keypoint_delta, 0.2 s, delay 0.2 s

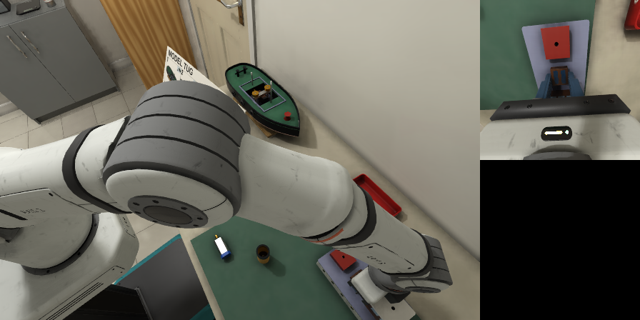R 218 620 76, -1 100 1, 86 0 51, 31. Base. Camera 675, -8 82 57, 99 10 0

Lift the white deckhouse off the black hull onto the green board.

R500500500482500489518501511 B500500500
